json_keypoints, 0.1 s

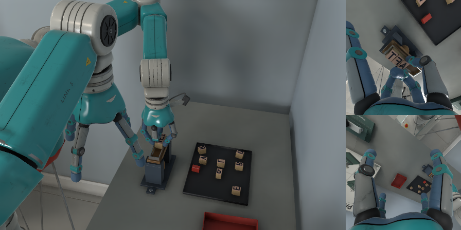R 348 66 323, 0 0 -100, 0 100 0, 126, tips 0 -73 123, 72 0 123, 0 72 123, -72 0 123. L 303 346 107, 2 1 -100, 98 22 2, 18, tips 0 16 123, 99 0 106, 0 -16 123, 17 0 87. Camera 644 -274 704, -35 73 -58, 90 44 0
{"right": {"points": [348.7, 66.0, 443.4, 348.5, -7.0, 323.4, 348.5, 139.1, 323.4], "thumb": [0.0, -72.5, 123.2], "index": [72.4, 0.0, 123.3], "middle": [0.0, 72.4, 123.3], "ring": [-72.4, 0.0, 123.3]}, "left": {"points": [300.9, 345.6, 227.0, 321.7, 350.5, 107.4, 284.4, 342.2, 106.7], "thumb": [0.0, 15.8, 123.2], "index": [98.5, 0.0, 106.4], "middle": [0.0, -15.8, 122.7], "ring": [16.7, 0.0, 86.9]}}

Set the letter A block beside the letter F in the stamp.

{"right": {"points": [348.8, 66.1, 443.3, 348.7, -6.9, 323.3, 348.7, 139.2, 323.3]}, "left": {"points": [300.8, 345.6, 226.6, 320.2, 350.3, 106.9, 285.7, 342.6, 106.3], "thumb": [0.0, 15.0, 123.6], "index": [97.8, 0.0, 105.7], "middle": [0.0, -12.8, 124.7], "ring": [16.6, 0.0, 86.9]}}
